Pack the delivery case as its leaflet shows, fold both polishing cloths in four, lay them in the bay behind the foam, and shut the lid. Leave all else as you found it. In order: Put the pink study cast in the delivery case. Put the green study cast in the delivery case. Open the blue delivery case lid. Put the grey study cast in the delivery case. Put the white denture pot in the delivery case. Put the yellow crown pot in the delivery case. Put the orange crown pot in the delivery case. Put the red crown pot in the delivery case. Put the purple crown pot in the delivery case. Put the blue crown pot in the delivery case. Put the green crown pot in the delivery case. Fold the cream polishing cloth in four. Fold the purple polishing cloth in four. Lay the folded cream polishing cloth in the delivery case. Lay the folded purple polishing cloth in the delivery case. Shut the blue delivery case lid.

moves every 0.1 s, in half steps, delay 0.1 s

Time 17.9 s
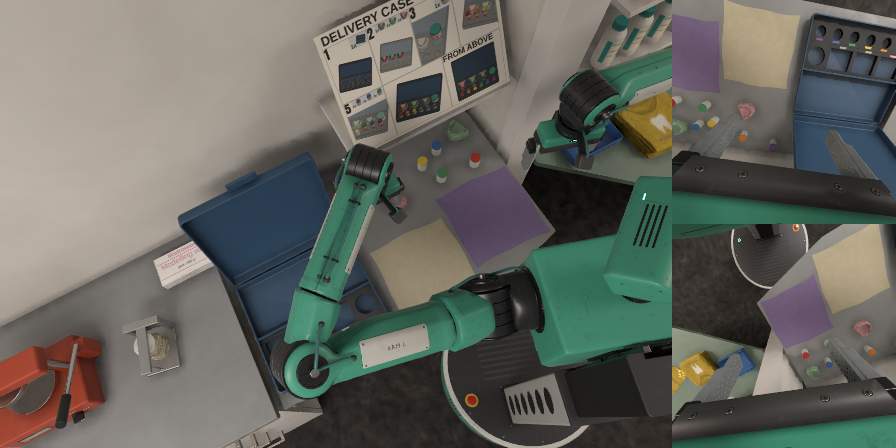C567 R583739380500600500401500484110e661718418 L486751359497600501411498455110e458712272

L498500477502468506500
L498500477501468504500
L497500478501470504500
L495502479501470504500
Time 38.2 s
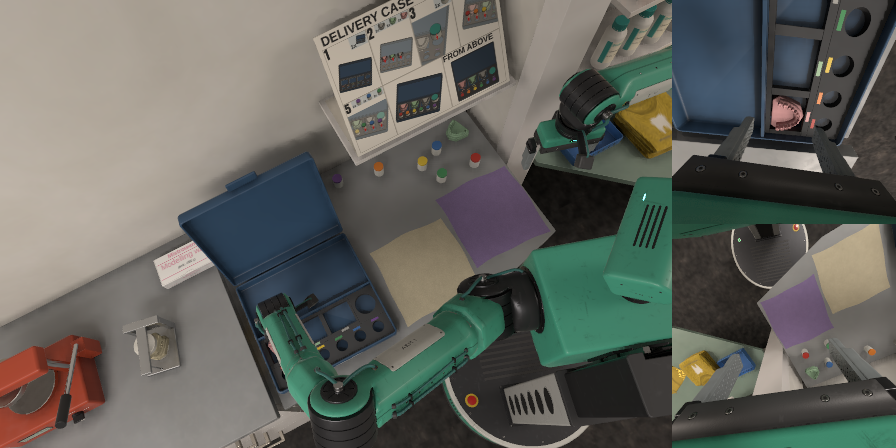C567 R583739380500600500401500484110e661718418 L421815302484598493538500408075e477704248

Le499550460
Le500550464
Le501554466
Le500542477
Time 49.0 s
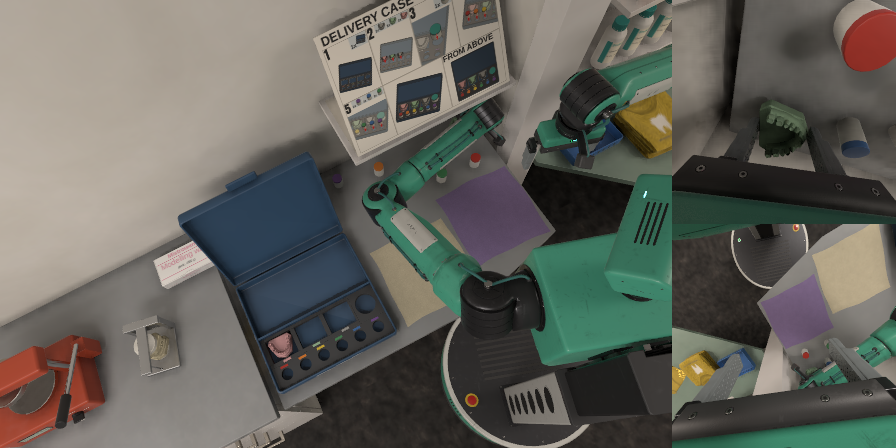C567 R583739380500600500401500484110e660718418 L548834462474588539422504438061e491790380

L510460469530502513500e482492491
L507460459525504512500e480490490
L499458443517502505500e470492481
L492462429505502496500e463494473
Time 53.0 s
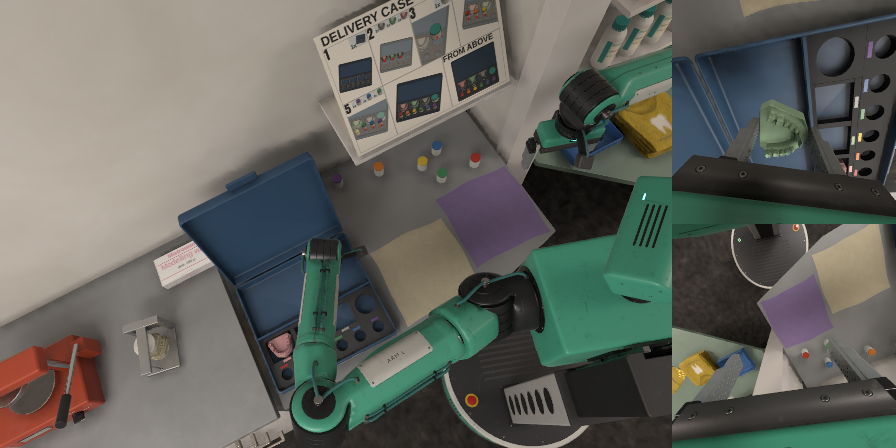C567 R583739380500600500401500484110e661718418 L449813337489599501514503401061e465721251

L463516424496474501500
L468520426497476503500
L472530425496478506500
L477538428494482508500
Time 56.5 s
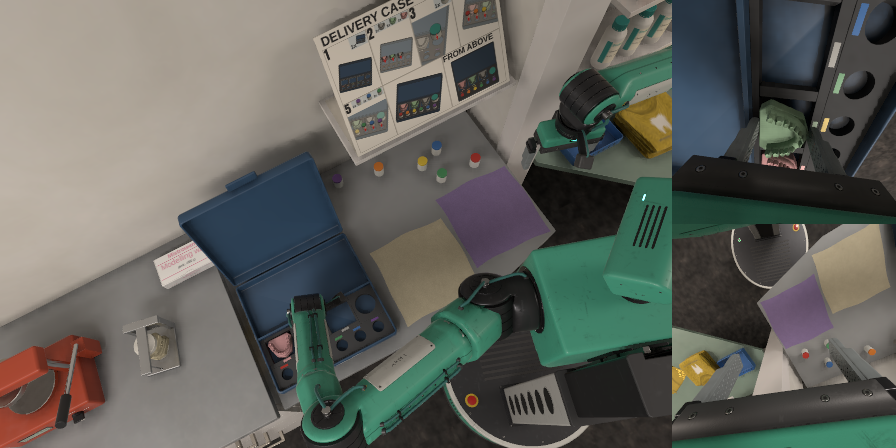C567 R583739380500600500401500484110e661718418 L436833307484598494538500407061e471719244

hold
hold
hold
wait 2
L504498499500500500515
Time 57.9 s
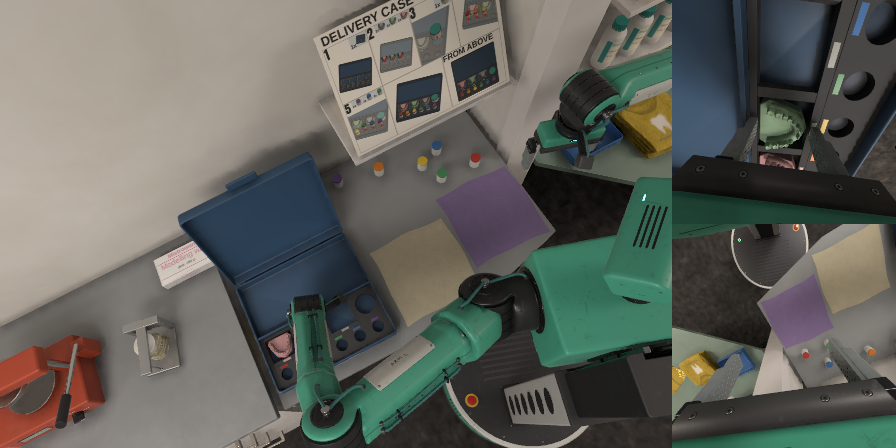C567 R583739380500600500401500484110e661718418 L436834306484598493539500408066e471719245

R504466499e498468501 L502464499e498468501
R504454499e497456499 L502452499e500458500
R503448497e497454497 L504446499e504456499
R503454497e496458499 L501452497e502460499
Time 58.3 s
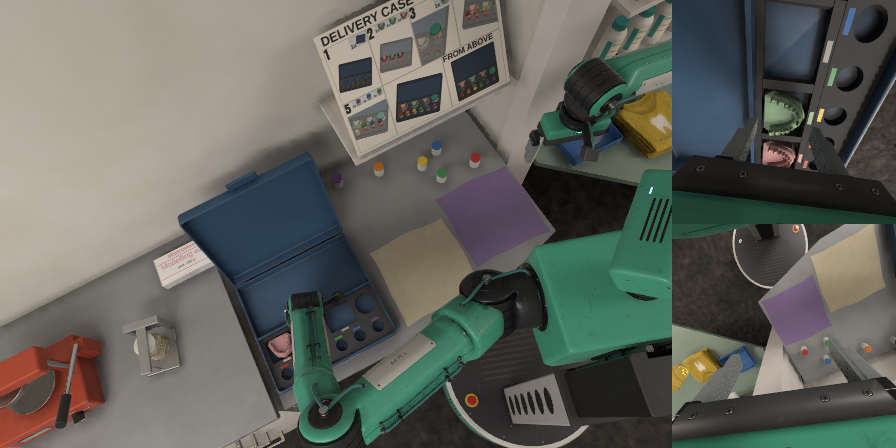C567 R583729380500600500401500484110e661709417 L436824307484598493539500408066e471710244

R501458497e496462501 L501458497e498462501
R502458499e498460501 L502458499e496462501
R504462499e498460501 L502462499e495462504
R503474497e499468503 L504472499e492468507
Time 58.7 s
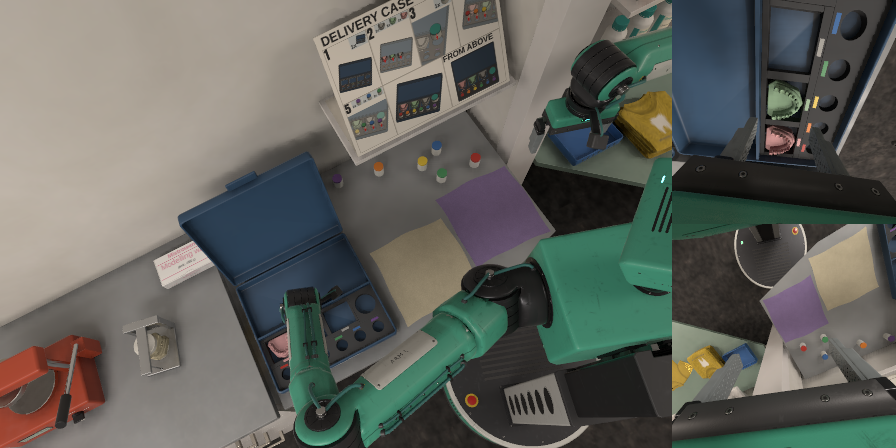C567 R583721380500600500401500484110e661702417 L436816307484598493539500408066e472703244

hold
hold
R504498499
hold
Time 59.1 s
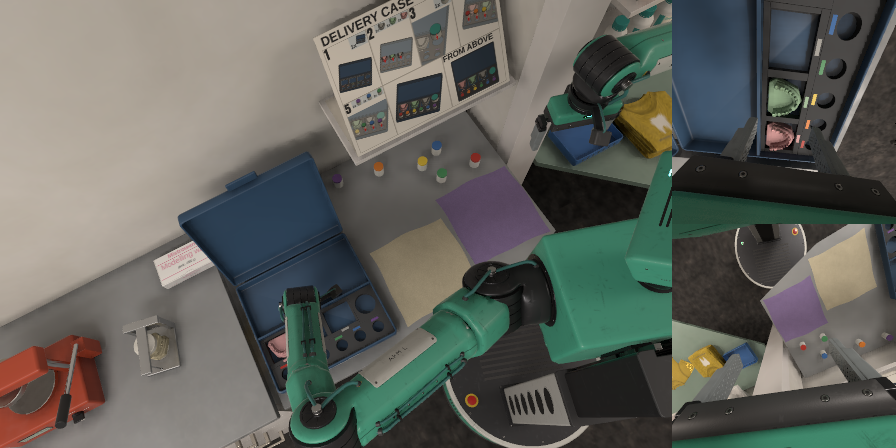C567 R583719380500600500401500484110e661698418 L436814307484598493539500408066e471699245

hold
B500501501
B498508507
B494520518
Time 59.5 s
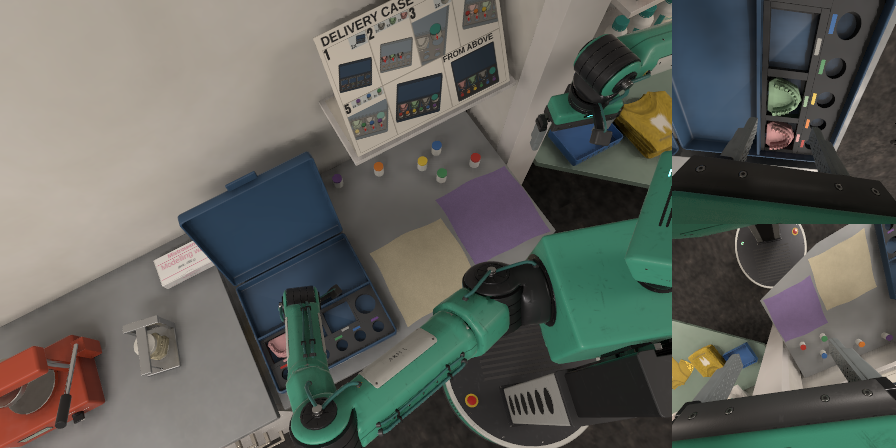C567 R583719380500600500401500484110e661698418 L436814306484598493539500408066e471699244

B490532529
B486541539
B483548546
B482553549
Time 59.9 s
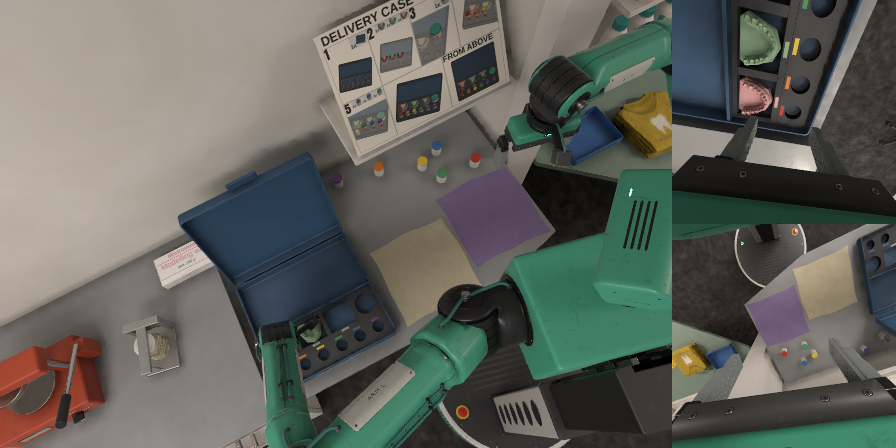C567 R560719369500600500403500474110e638698415 L421814281485598491548500412066e464699226

B483553549
B484549546
B485543541
B489534532
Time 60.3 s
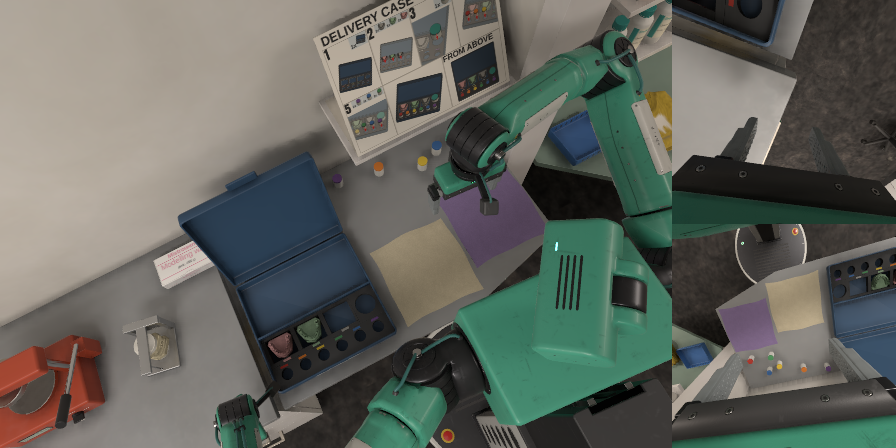C567 R526719347500600500409500459110e592698404 L403815238487599489562500421066e454699187

L506494500 B493522521
B497510510
hold
hold
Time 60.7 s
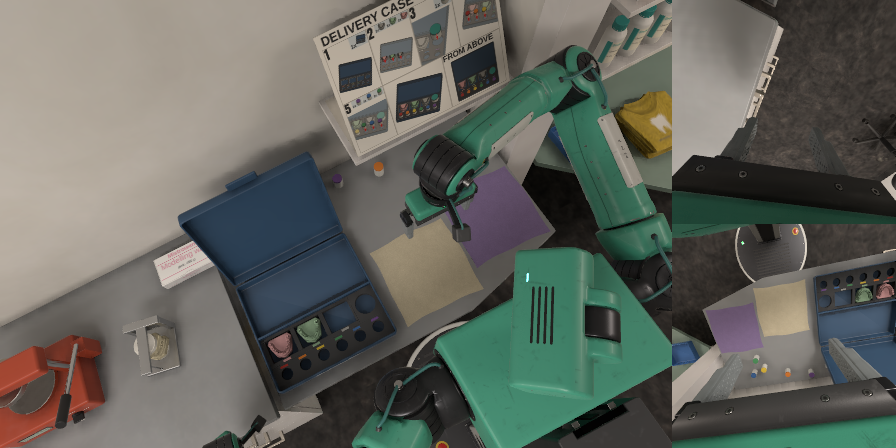C567 R519719341500600500411500455110e583699401 L400814227487599489565500424066e452699178

hold
hold
hold
hold
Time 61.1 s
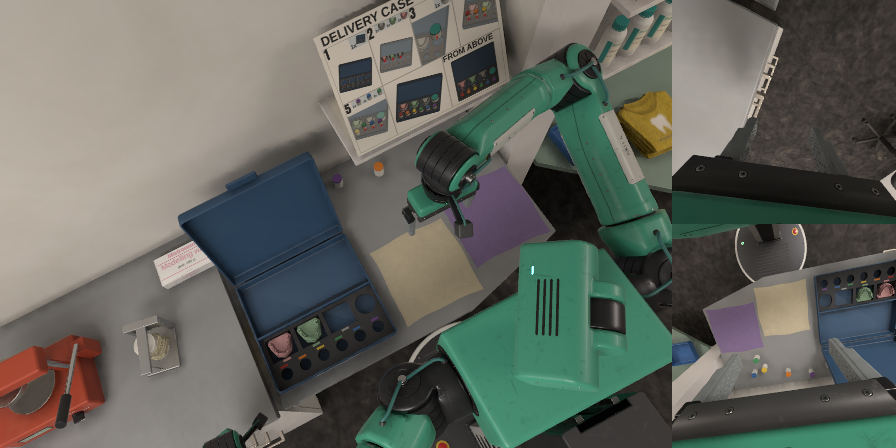C567 R518719341500600500411500455110e582698401 L400814227487599489565500424066e452699178

hold
hold
hold
R494498496494506502500e506490498 L503492503500506500500
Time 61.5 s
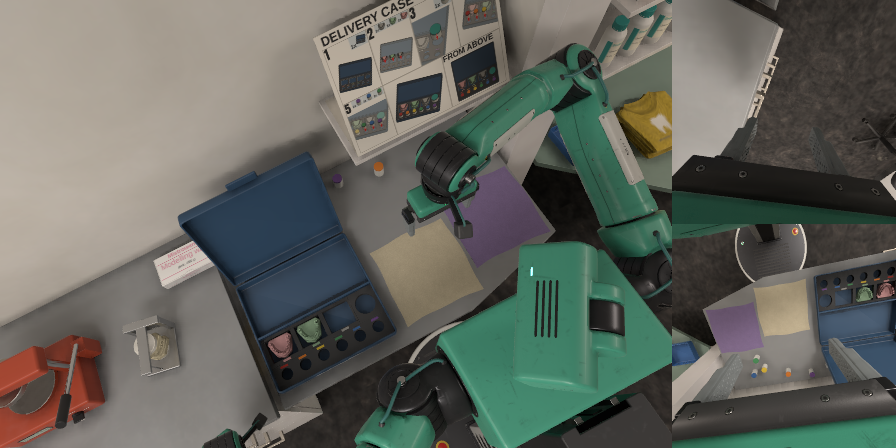C567 R519719341500600500411500455110e582698401 L400814228487598489565500424066e452699178

R484500491486512503500e516480499 L507488508500512500504
R480502492480516505500e521482499 L512482515500516500500
R477504493477518506496e520490502 L511476519499520498500
R475504494474520505500e509508507 L512474521499522498500
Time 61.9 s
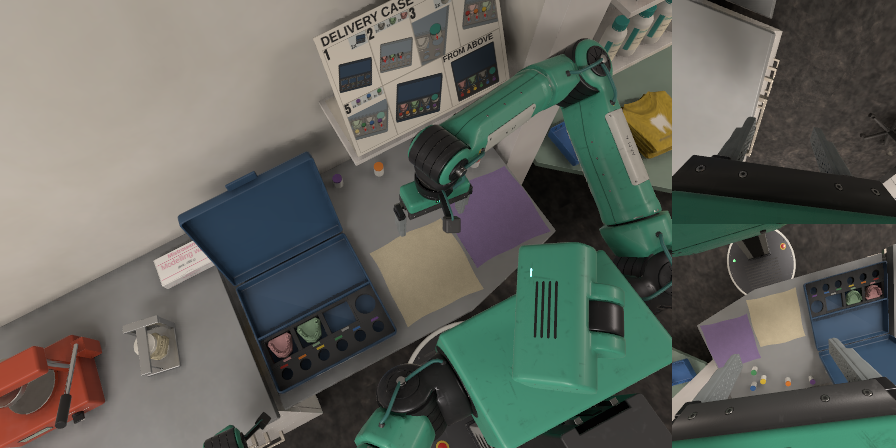C567 R514720339497599486406492466106e586695401 L402811231486599490555499416070e454698178

R473506495474520505500e500526513 L514474521500522500500
R473512495475520507500e500534513 L514476521500522500500
R473514497475520507497 L513476519499522498500
R473514497477520506507 L513476519499522498500
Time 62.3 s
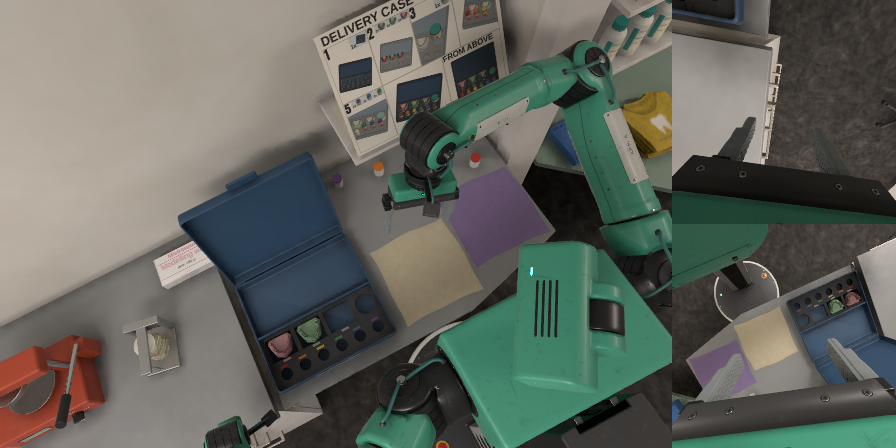C567 R507722339489594468403484484103e587701404 L404805235486599492540499408070e455696178

R474514498477520506500 L513476519501522497500
R475518500474520505500 L513476519501522497500
R477520500474520505496 L511476519500522500500
R477522502475520507500 L512476521500522500500
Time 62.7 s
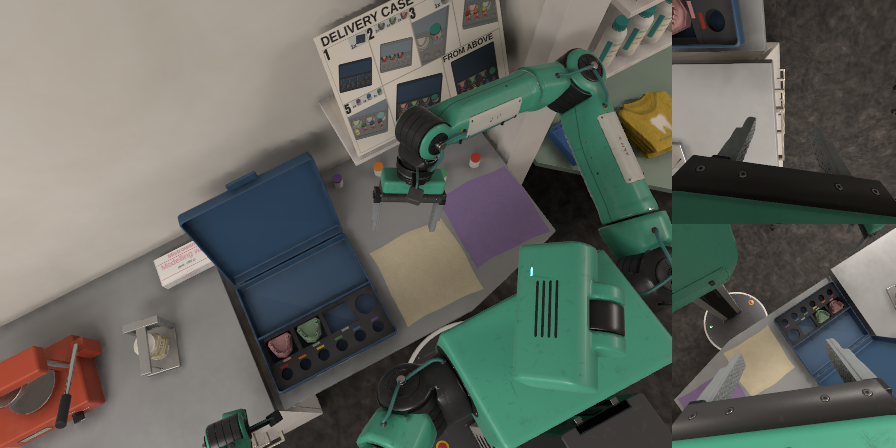C567 R501726339481587455402479500103e588708406 L406801239486599495525498403070e457694178

R478522503475520507500 L512476521500522500504
R479524505475520507500 L513476519499522498500
R480526505477520506497 L513476519499522498500
R481528507476520504500 L513476519500522500500
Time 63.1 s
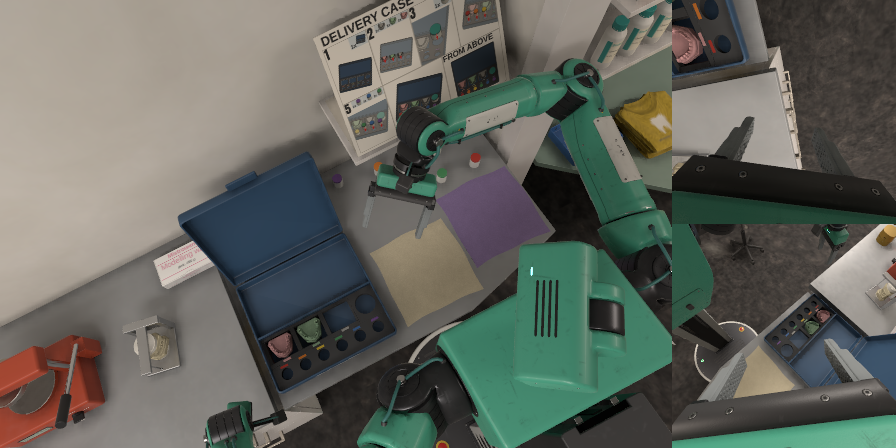C567 R495732340468575442405477522096e592722410 L408795245486599497506498400074e458693178

R482530508474520505500 L513476519502522499500e502504495
R482532508475522507500 L514476521501522497500e501506496
R482532508477522506497 L514476521499522498500e498504501
R484532510474520505507 L513476519500522500500
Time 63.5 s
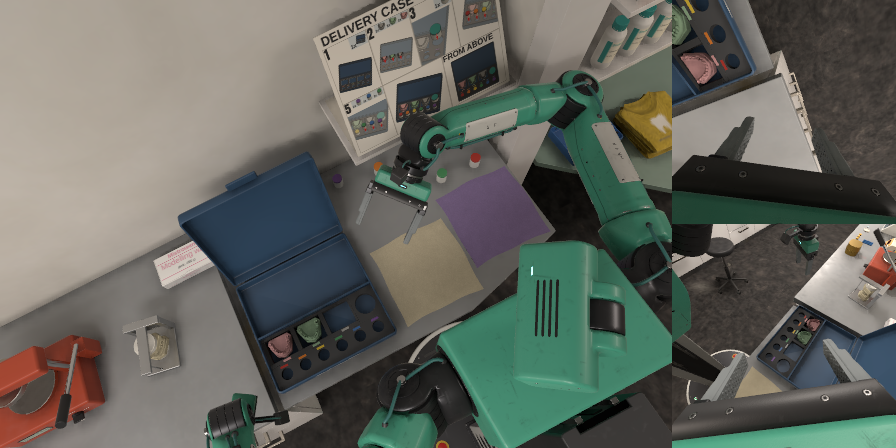C567 R490740342455561435411480542093e597735411 L411790249487599499489498401074e459693177

R485532512474520505500 L513476519500522500500
R486532515477520506500 L513476519499522498500
R488534515477520506496 L513476519499522498500
R488536515475520507500 L512478521499522498500
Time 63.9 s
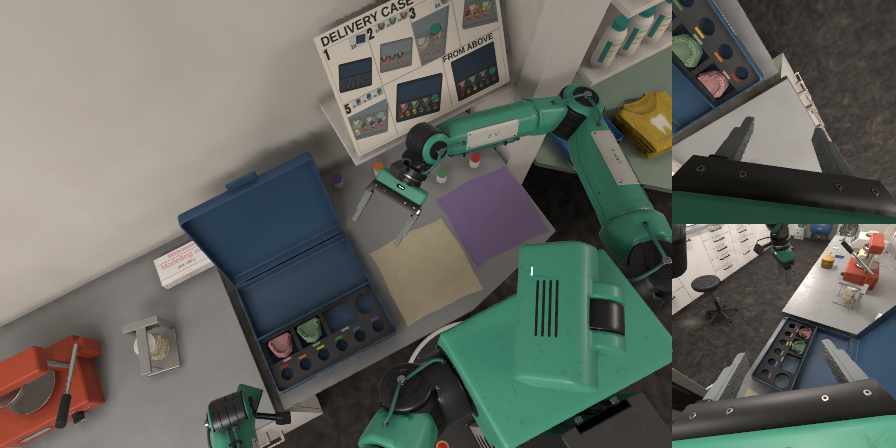C567 R486746345445548432419485556093e601744411 L413786253487599501474498404074e459693177

R490538514474520505496 L512476521500522500504
R491548516476520504500 L513476519500522500500
R493560517477520506496e533564484 L515476518501522497500
R494574519477520506500 L515476520501522497500e491510499
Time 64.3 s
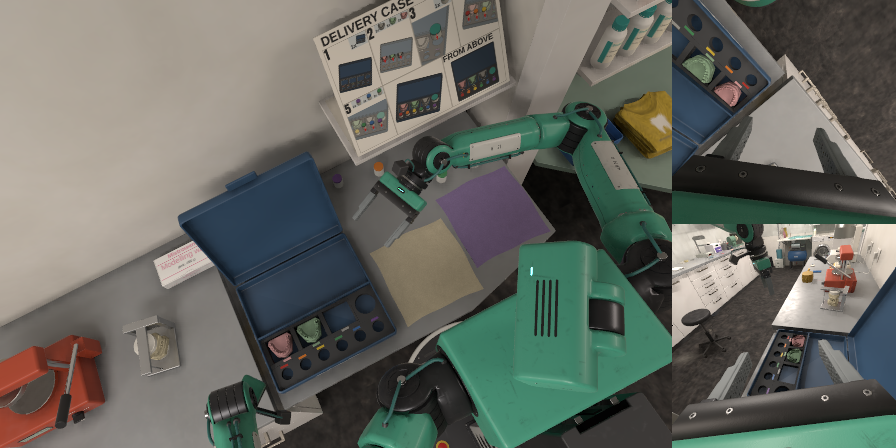C567 R483757349433533434429495570081e607758410 L415781258488599503457498410078e459693177

R495586521477520506496 L513476519500520500500
R493592522476520504500 L513476519500520500500
R493592523476520504496 L513474519499522498500
R493590528477520506500 L513476519499522498500
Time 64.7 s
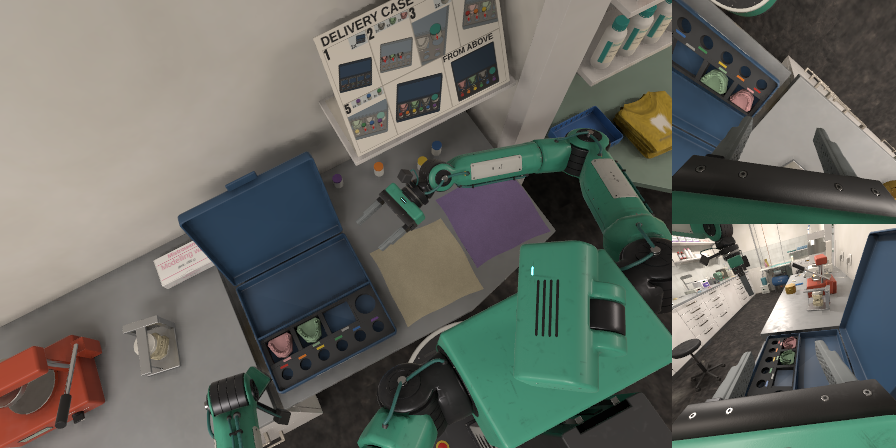C567 R481779355421517441442508581073e616782400 L418775263490599505441498419078e457695177

R492584530477520506497 L511476519500522500500
R491570535476520504500 L513476519500522500500
R490554539477518506497 L513478519499522498500
R486542545485512505500 L515476518499522498500
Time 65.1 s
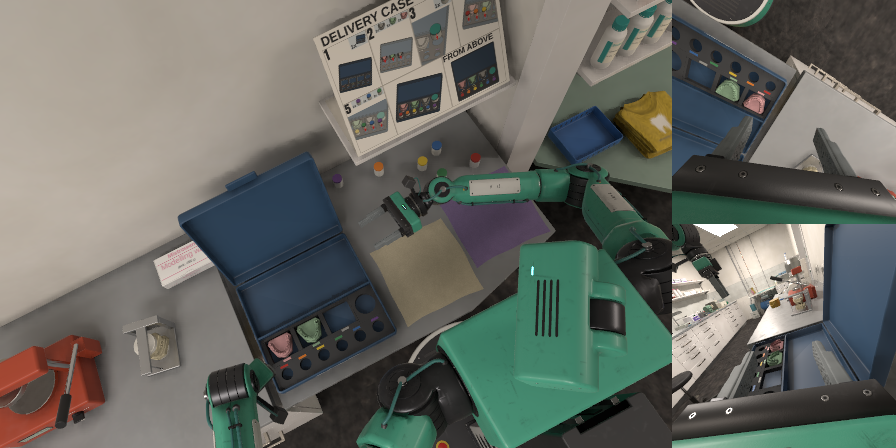C567 R479794362413505451452520586067e619796390 L420771267492599506430498429078e456696178

R480534553494506500497 L514476521501522497504
R474526564 L514476521501522497500
R471524574498502501497 L511476519500522500500
R467518581 L513476519500522500500
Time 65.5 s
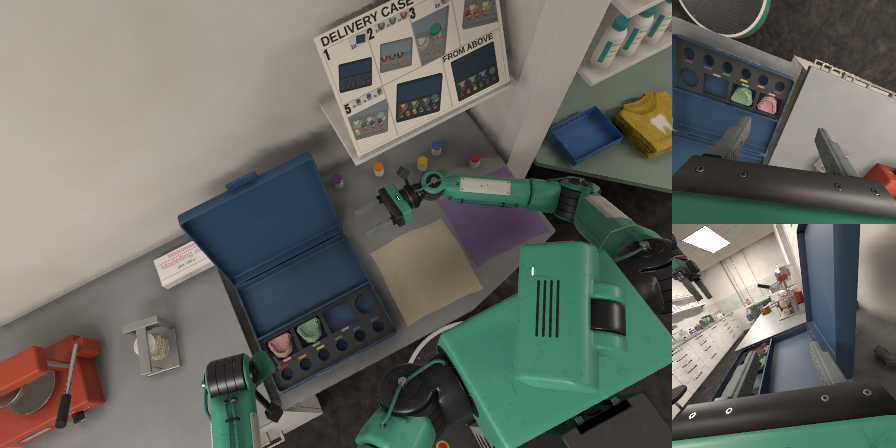C567 R473802377411501454456524586061e613804383 L422765272494600507417499444082e451698179

R466514584498504501500 L515478518499522498500
R470506567 L512482515499516498500
R478502546 L510486509500510500503
R490498525500502500500 L507492502500506500500
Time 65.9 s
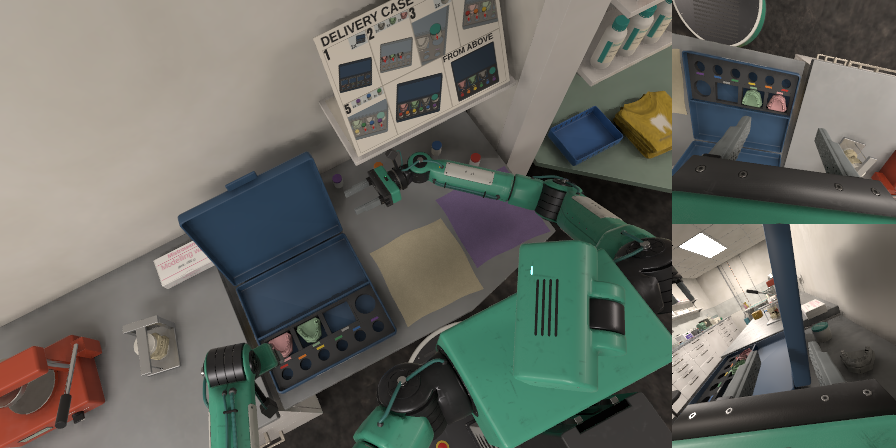C567 R466805392411500455457525587061e602802384 L424762276496600508411500455085e448699181

R500498506500502500503 L506496498500502500495
hold
R504498499500500500496
R504498499
